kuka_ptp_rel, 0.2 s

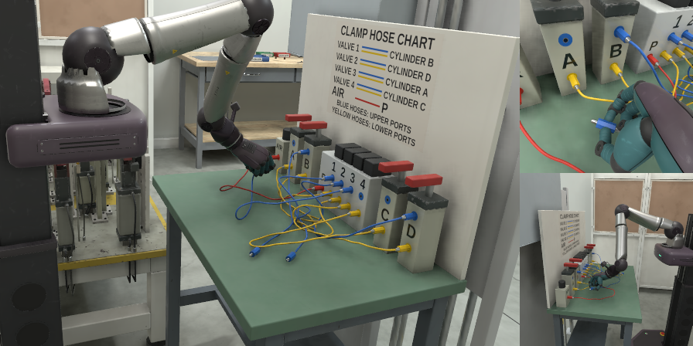R joints 5 73 37 105 45 -62 5, 567 170 905, 38 34 -86, 65 -76 -1, 0, tips 18 36 106, 18 58 108, 7 43 65, -9 41 58, -21 40 53. Torso joints 846. Base. Camera -162 -1027 1393, 49 81 -33, 86 -50 7

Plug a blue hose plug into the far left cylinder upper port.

PTP_REL {A1 3.04, A2 -2.67, A3 6.52, A4 -1.08, A5 12.95, A6 -0.55, A7 0.37}
SET_middle({middle_x 0.0, middle_y 0.5, middle_z -0.9})
SET_ring({ring_x -0.4, ring_y 0.5, ring_z -1.1})
SET_little({little_x -0.4, little_y 1.0, little_z -0.6})
